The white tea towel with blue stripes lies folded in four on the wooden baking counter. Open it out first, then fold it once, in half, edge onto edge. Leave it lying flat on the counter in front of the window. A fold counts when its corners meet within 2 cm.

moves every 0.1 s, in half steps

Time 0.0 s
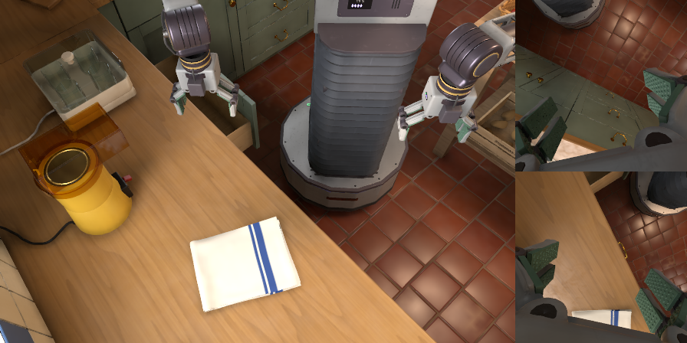C559 R461684408500600500600500492112e438624507 L585687386500600501600500492112e669643439

R504496503 L504498503
R518496509
R539496521
R562496532
R583494542
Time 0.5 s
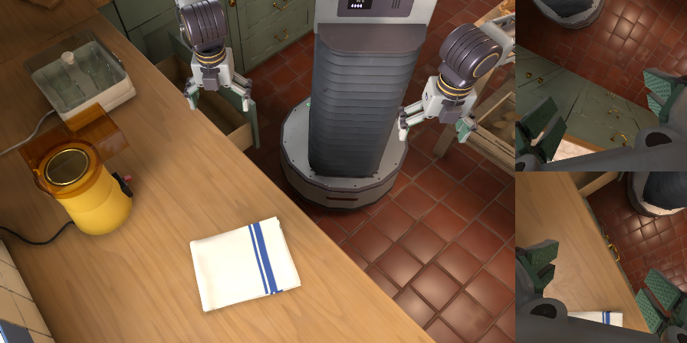C559 R471684413500600500600500492112e438623509 L585687386500600501600500492112e669643439

R593494546
R594496548
R592498549
R591496547
R591496547 L501496502
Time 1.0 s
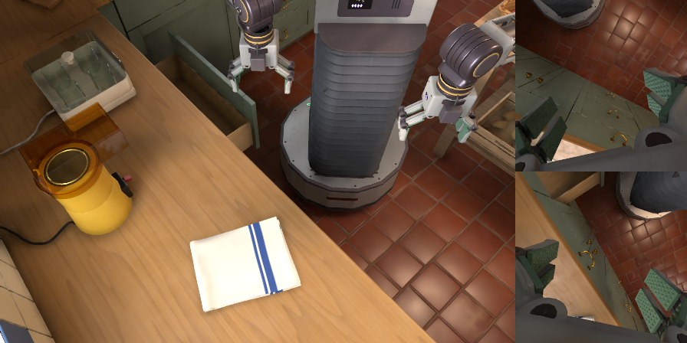C559 R495684426499600500600501492112e441619511 L585687386500600501600500492112e669643439

R591496545
R573496536
R550496525
R527496514
R510498506
